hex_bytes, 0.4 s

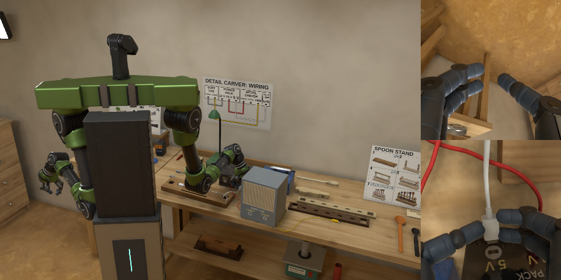R 161 1139 1823, -7 99 8, -92 -10 39, 12, tips 0 -15 128, 12 14 130, -12 14 130. L -798 1043 1651, -5 95 31, -99 0 -15, 15, tips 0 17 145, 12 -16 146, -12 -16 146. Base. Camera 2030, 0 42 91, 100 0 0

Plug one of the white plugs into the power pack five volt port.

802806814800800800FFF800800800800800800800800800800800800800800800DFD800800800800800800800800800800800800
